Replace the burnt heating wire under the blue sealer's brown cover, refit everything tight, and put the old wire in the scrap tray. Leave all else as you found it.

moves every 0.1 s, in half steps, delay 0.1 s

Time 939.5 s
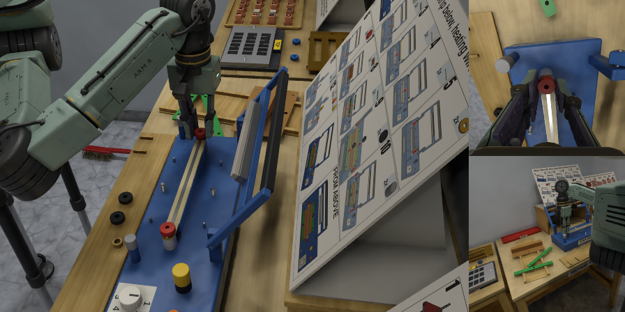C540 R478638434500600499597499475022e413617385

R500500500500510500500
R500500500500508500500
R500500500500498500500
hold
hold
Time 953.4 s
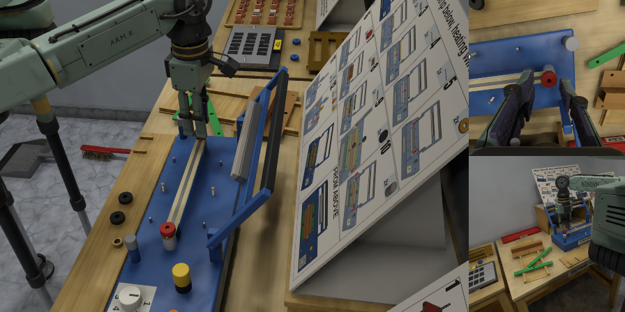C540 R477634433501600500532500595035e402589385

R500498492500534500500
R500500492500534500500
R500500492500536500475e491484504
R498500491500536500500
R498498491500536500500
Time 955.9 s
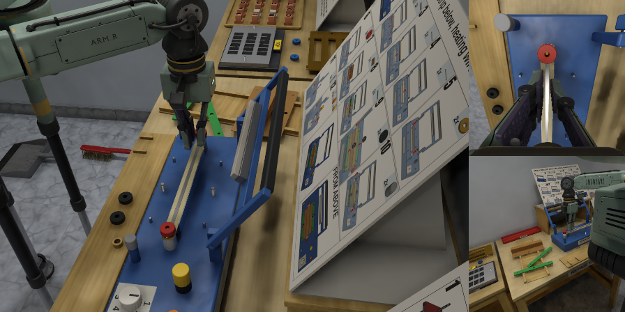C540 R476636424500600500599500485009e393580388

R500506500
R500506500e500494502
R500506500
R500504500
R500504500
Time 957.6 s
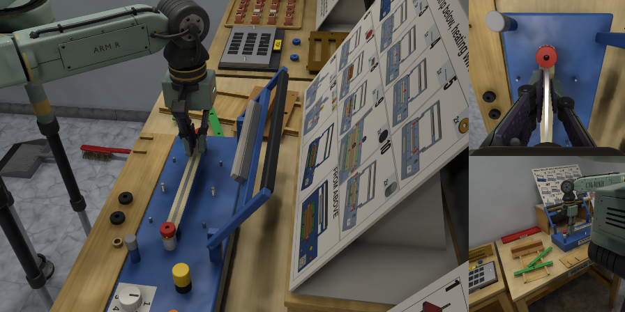C540 R476640424500600500599500485009e393581387

hold
R500502498
hold
R500504500
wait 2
R498506500
hold
R500508500
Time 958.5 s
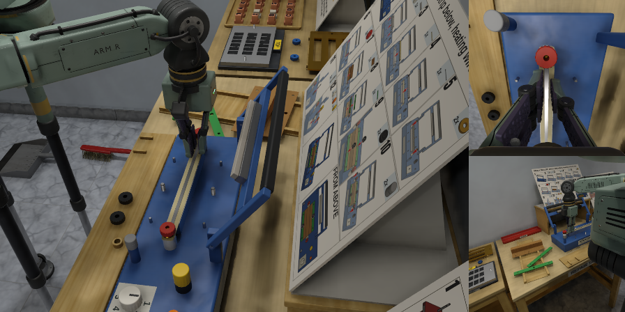C540 R476641424500600500599500485009e393582387

R500500500
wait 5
R500502498
R500504498
R500504500
hold
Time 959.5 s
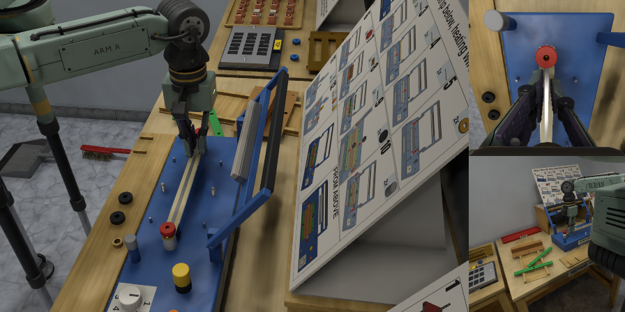C540 R476641423500600500599500485009e394582387

R498504500
hold
hold
R496504499
hold
hold
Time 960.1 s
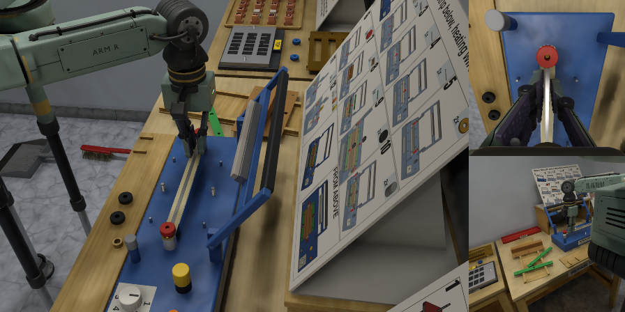C540 R476641423501600500599499485009e393582387

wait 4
R500506500
hold
R500508500
hold
R500510500
R500512500
hold
R500514500500500502500
hold
hold
hold
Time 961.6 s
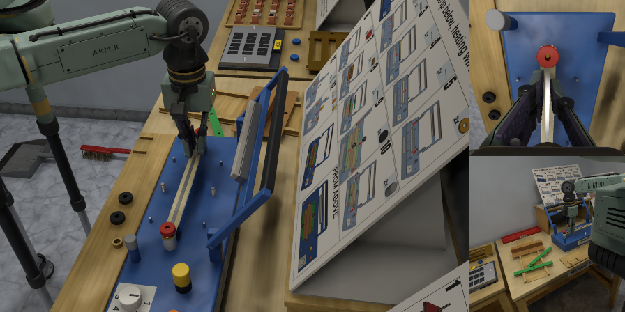C540 R476641423500600500599500485009e393582387

R500516500
hold
R500518502
hold
R502514502
R502516502
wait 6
R502510502
R500502502
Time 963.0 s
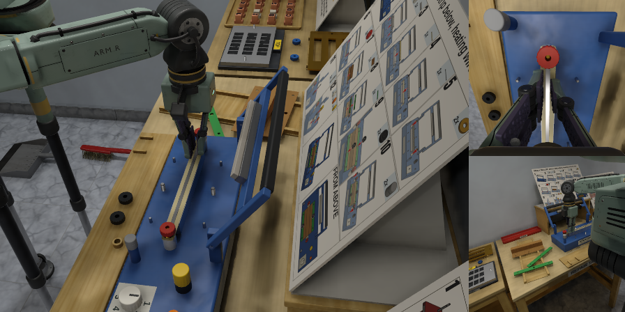C540 R476641423500600499599500485009e394583387

R500494500
R502486500500500500526
R502478500
R499478504e499484506
R500482510
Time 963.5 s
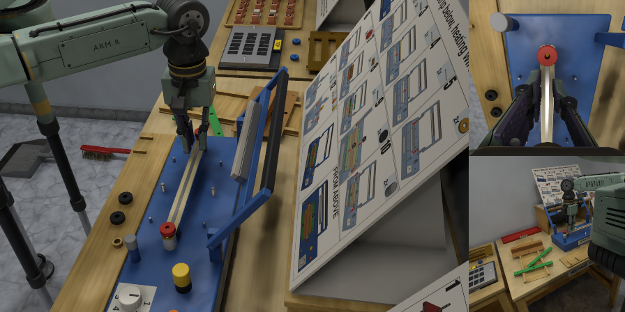C540 R476638424500600500599500485019e394582387

R503484515
R505492522
R505498524e519512496
R505500526e520522494
R505500524502500500500
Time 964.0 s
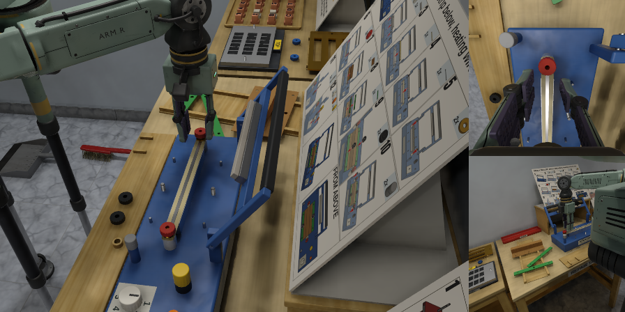C540 R477635429500600499599500485035e396580388

R504498521e517508498
R504500519
R503508513
R503512505
hold
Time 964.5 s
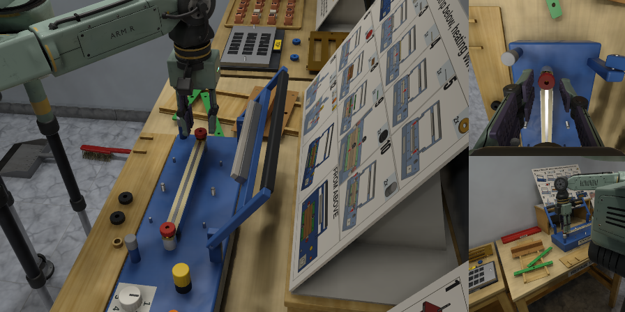C540 R478636434499600500599501485035e401583387

R500502500
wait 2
R500502500
R500504500
R500508500
R500508500
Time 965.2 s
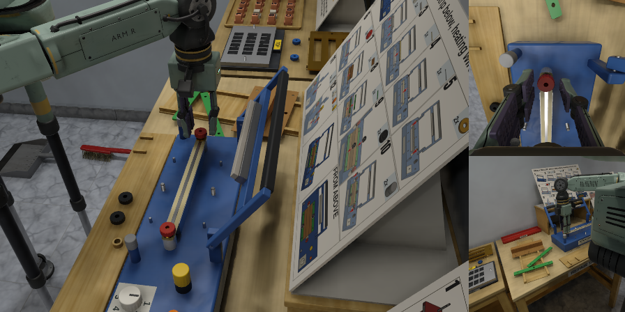C540 R478637434499600500599501485035e401583387

R500508500
R498506500
R498504500
hold
R500502500
